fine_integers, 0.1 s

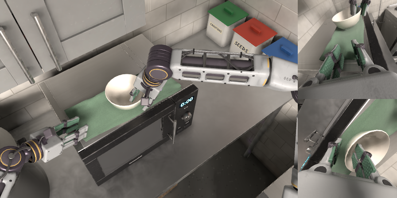R 621 -156 339, 29 13 -95, 86 40 32, 40. L 655 75 323, 23 -87 -43, -97 -24 -3, 34. Camera 158 106 1081, 49 -31 -81, -57 -82 -3
62112,-15613,33926,15750,24734,4013,4002,65541,7541,32316,17398,-13916,11260,3389

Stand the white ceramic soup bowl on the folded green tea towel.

61354,-16002,36278,15745,24732,4016,4004,65016,7640,34439,17420,-13981,11249,3385
